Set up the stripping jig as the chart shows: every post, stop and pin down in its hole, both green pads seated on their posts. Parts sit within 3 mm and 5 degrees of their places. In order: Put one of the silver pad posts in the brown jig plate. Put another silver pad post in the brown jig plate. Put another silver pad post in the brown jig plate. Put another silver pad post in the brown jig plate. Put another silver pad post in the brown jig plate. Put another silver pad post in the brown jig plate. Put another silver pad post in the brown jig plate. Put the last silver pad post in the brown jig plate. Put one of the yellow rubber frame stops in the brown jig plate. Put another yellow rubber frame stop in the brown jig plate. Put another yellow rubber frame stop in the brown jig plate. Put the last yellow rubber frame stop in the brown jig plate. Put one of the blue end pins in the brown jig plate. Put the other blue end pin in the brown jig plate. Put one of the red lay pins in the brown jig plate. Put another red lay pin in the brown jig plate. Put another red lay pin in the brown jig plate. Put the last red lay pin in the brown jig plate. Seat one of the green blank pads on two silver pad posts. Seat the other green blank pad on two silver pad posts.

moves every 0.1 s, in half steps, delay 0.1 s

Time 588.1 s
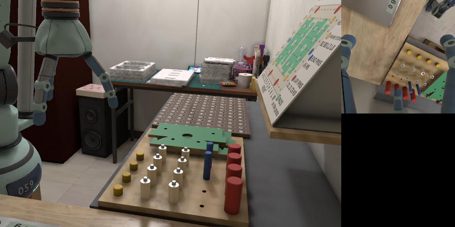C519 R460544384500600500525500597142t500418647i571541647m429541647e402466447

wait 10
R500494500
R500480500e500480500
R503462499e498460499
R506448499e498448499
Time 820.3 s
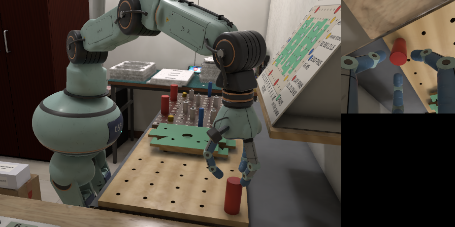C519 R543582392507600498461504592048t500468646i528516646m472516646e486507461

R500510500
R501520498
R501526498
R500526500
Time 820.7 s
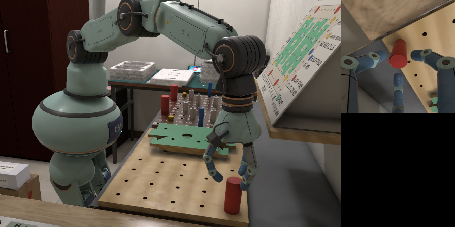C519 R543584392507600498461504592048t500468646i528516646m472516646e486508461

R500520500
R500514500
R500508500
hold
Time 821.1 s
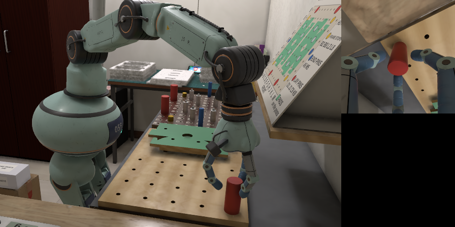C519 R543588392507600498461504592048t500468646i528516646m472516646e486509461

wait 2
Rt500503501i497498501m504498501
Rm504498501
Rt500504500i497498500m504498500
Rt500505500i495497500m506497500
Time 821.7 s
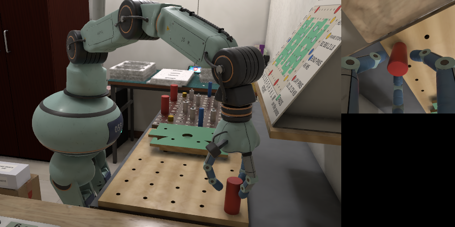C519 R543589392507600498461504592044t500470647i526515647m474515647e486509461

Rt500505500i495497500
Rt500505500m505497500
Rt500505500i495497500m506497499
Rt500501500i495497500m506497500
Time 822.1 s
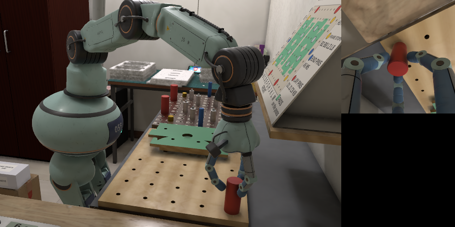C519 R543589392507600498461504592033t500476647i522512647m480512647e486509461

Rt500506497i492495496m509495496
R500500500t500518491i478488487m522487486
R500498500t500528484i467481476m533481474
R500492500t500530483i465480473m535479472
R500486500
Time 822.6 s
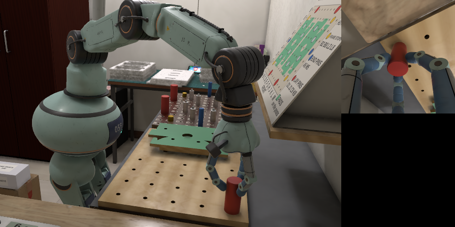C519 R543588392507600498461504592027t500478646i520511646m482510646e486509461

R501480498
R499472502i465481474
R496462509
R491458528
